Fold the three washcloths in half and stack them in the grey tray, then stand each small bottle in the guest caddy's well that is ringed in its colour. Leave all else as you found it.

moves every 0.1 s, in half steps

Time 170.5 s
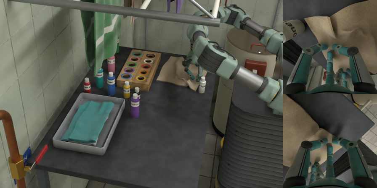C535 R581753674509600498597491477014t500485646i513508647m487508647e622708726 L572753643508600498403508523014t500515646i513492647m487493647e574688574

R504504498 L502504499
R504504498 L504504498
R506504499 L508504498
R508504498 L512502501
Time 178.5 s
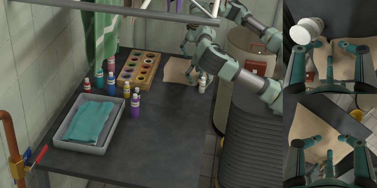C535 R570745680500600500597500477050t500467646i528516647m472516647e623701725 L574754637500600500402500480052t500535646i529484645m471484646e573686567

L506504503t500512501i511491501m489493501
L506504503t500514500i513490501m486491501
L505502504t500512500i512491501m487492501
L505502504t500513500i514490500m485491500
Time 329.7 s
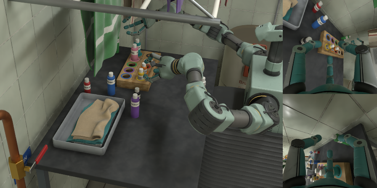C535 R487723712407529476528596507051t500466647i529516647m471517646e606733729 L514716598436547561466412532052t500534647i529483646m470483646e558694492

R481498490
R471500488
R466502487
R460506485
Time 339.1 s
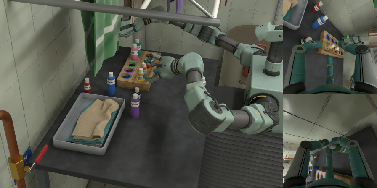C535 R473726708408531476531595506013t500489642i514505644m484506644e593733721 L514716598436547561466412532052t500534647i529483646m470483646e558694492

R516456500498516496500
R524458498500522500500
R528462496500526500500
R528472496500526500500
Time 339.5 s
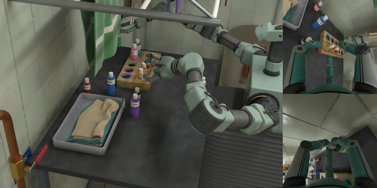C535 R476720708406532487532595502013t500489642i514505644m484506644e596728722 L514716598436547561466412532052t500534647i529483646m470483646e558694492

R527480499500526500500e517476511
R527486499500526500500e516480509
R525490500500526500500e513486507
R522492499500524500500
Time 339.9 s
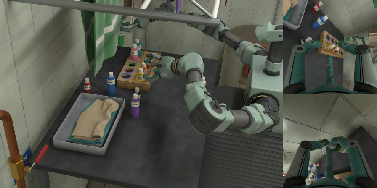C535 R480719709405532501532595497013t500489642i514505644m484506644e599725724 L514716598436547561466412532052t500534647i529483646m470483646e558694492

R519492501500522500500
R516494500500518500500
R512494501500512500500
R509494500
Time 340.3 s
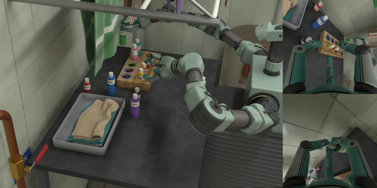C535 R482718709406532509532595494013t500489642i514505644m484506644e600724725 L514716598436547561466412532052t500534647i529483646m470483646e558694492

hold
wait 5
R503498501
hold
hold
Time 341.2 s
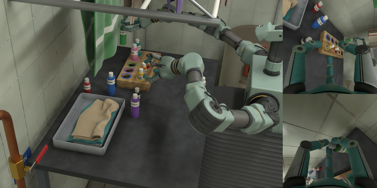C535 R482718709406532510532595494013t500489642i514505644m484506644e600724725 L514716598436547561466412532052t500534647i529483646m470483646e558694492

R502496499
hold
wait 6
B500501500
B499502500
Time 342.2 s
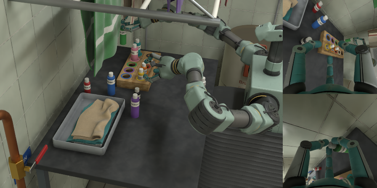C535 R482718709406532510532595494013t500489642i514505644m484506644e600724725 L514716598436547561466412532052t500534647i529483646m470483646e558694492

L502498499 B499504500
B499506500
B499507500
B498508500
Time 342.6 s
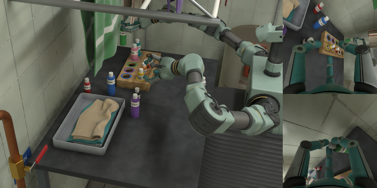C535 R482718707406532510532595494013t500489642i514505644m484506644e600724722 L514716596436547561466412532052t500534647i529483646m470483646e558694490

B498509500
B498509500
B498510500
B497510500
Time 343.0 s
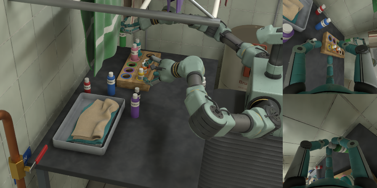C535 R482718703406532510532595494013t500489642i514505644m484506644e600724718 L514716591436547561466412532052t500534647i529483646m470483646e558694486

B497510500
B498509500
B498509500
B498508500
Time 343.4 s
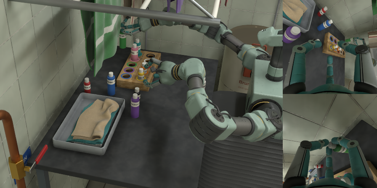C535 R482718699406532510532595494013t500489642i514505644m484506644e600724714 L514716587436547561466412532052t500534647i529483646m470483646e558694482

B498507500
B499506500
B499504500
hold
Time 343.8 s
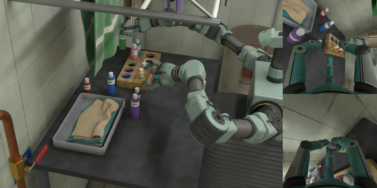C535 R482718696406532510532595494013t500489642i514505644m484506644e600724711 L514716584436547561466411532052t500534647i529483646m470483646e558694479

B500501500
hold
B500503500
B499504500
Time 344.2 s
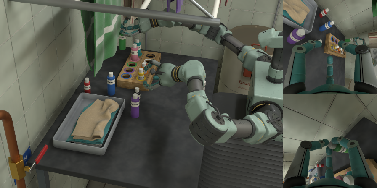C535 R482718696406532510532595494013t500489642i514505644m484506644e600724711 L514716584436547561466412532052t500534647i529483646m470483646e558694478

B498506500
B498507500
B498508500
B498509500
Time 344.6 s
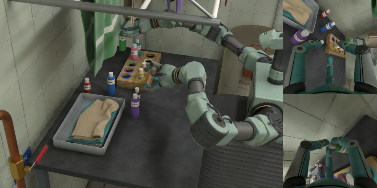C535 R482718693406532510532595494013t500489642i514505644m484506644e600724708 L514716581436547561466412532052t500534647i529483646m470483646e558694475

B498510500
B498510500
B498510500
B498510500
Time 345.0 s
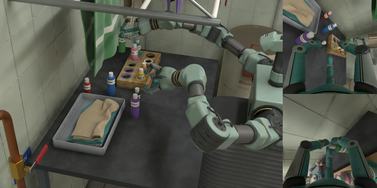C535 R482718688406532510532595494013t500489642i514505644m484506644e600724704 L514716577436547561466412532052t500534647i529483646m470483646e557694471

B498510500
B498509500
B498508500
B498506500
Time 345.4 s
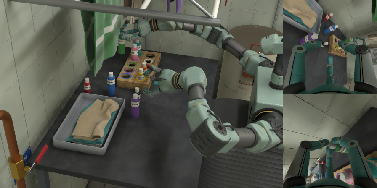C535 R482718684406532510532595494013t500489642i514505644m484506644e600724700 L514716573436547561466412532052t500534647i529483646m470483646e557694467

B498505500
B499504500
hold
hold
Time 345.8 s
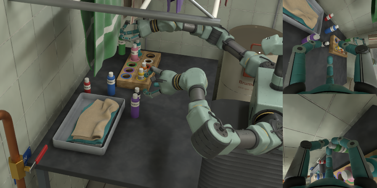C535 R482718682406532510532595494013t500489642i514505644m484506644e600724698 L514716571436547561466411532052t500534647i529483646m470483646e557694465

B500501500
B499503500
B499505500
B499506500
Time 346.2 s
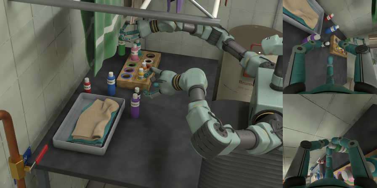C535 R482718682406532510532595494013t500489642i514505644m484506644e600724697 L514716570436547561466412532052t500534647i529483646m470483646e557694464

B498507500
B498508500
B498509500
B498510500
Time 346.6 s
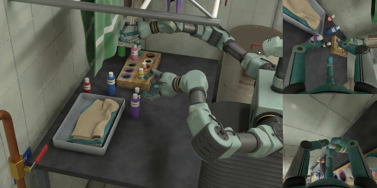C535 R482718678406532510532595494013t500489642i514505644m484506644e600724693 L514716566436547561466412532052t500534647i529483646m470483646e557694461

B497510500
B497510500
B498510500
B498509500
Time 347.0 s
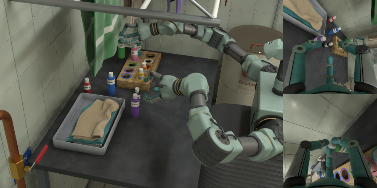C535 R482718674406532510532595494013t500489642i514505644m484506644e600724689 L514716562436547561466411532052t500534647i529483646m470483646e557694456

B498509500
B498508500
B499506500
B499505500
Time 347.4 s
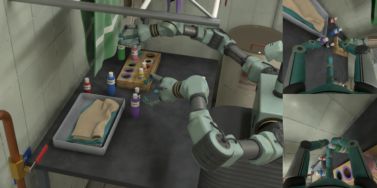C535 R481718670406532510532595494013t500489642i514505644m484506644e599724686 L514716558436547561466411532052t500534647i529483646m470483646e557694453

B499504500
hold
hold
B500502500
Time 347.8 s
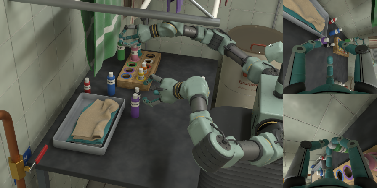C535 R481718669406532510532595494013t500489642i514505644m484506644e599724684 L514716557436547561466411532052t500534647i529483646m470483646e557694452

B499504500
B499506500
B498507500
B498508500
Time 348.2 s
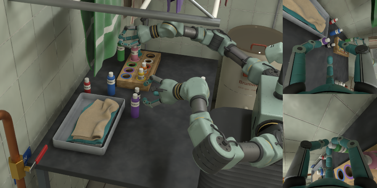C535 R481718667406532510532595494013t500489642i514505644m484506644e599724682 L514716555436547561466412532052t500534647i529483646m470483646e557694450

B498509500
B498510500
B498510500
B498509500
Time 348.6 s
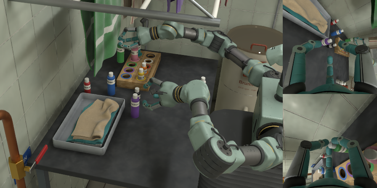C535 R481718663406532510532595494013t500489642i514505644m484506644e599724678 L513716551436547561466412532052t500534647i529483646m470483646e557694445

B498508500
B498507500
B498506500
hold
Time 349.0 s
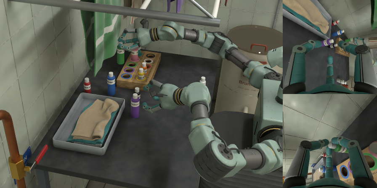C535 R481718659406532510532595494013t500489642i514505644m484506644e599724675 L514716548436547561466412532052t500534647i529483646m470483646e557694442

B500501500
hold
hold
hold
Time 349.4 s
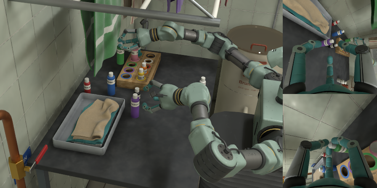C535 R481718659406532510532595494013t500489642i514505644m484506644e599724675 L513716548436547561466412532052t500534647i529483646m470483646e557694442

hold
hold
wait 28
R504498500
R509498500500502500500
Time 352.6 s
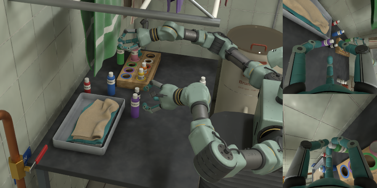C535 R481718659406532510532595494013t500489642i514505644m484506644e599724675 L513716548436547561466412532052t500534647i529483646m470483646e557694442

R516498500500504500500
R522496499
R527496499500506500500
R532496501500506500500
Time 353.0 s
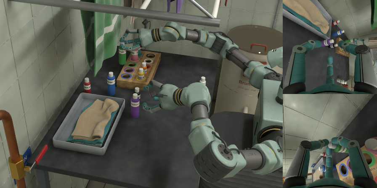C535 R484718659406532512532595493013t500489642i514505644m484506644e601724676 L514716548436547561466412532052t500534647i529483646m470483646e557694442

R537498501498508501500
R537498501498508501500
R537498501498508501500
R537498501500508500500
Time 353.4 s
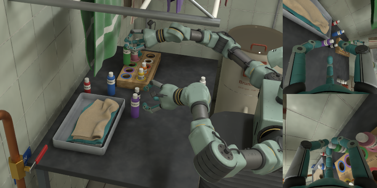C535 R489719660407532515531595491013t500489642i514505644m484506644e605724678 L514716548436547561466412532052t500534647i529483646m470483646e557694442

R535498502500508500500
R530498500500506500500
R522498499500506500500
R518496499
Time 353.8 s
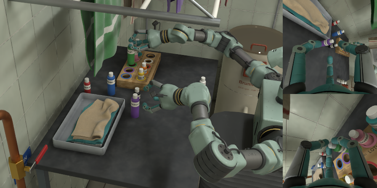C535 R494719660407532519530595490013t500489642i514505644m484506644e608724679 L514716548436547561466412532052t500534647i529483646m470483646e557694442

hold
hold
hold
hold
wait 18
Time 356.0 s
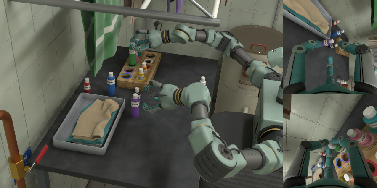C535 R495719660407532520531595490013t500489642i514505644m484506644e608724680 L513716548436547561466412532052t500534647i529483646m470483646e557694442

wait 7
R501500497500502500500
R502504495
R502506495498502501500
R501504497
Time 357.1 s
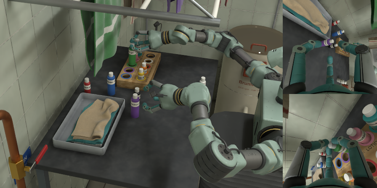C535 R495720660408532521530595489013t500489642i514505644m484506644e608724679 L513716548436547561466412532052t500534647i529483646m470483646e557694442

R502504499498502501500
R500504500
R502506499
R502508499
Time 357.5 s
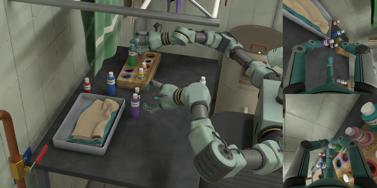C535 R495721660408532521530595488013t500489642i514505644m484506644e608725680 L513716548436547561466412532052t500534647i529483646m470483646e557694442

R502510499
R502512499
R502512499
R502510499
